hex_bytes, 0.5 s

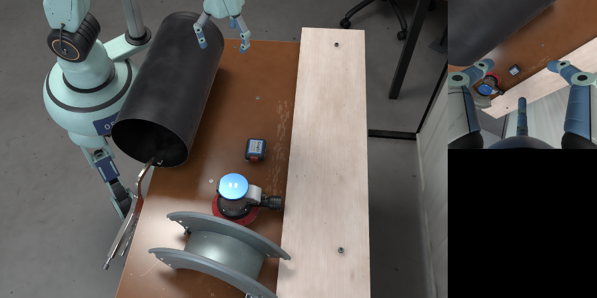R -50 751 888, 0 100 0, 97 0 24, 97, tips 0 -60 146, 47 27 147, -47 27 147. Camera 1065, -6 81 59, 100 8 0

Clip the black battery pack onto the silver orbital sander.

5E386094B808804CA46098008407FD7DF7F97FF8207F97FF
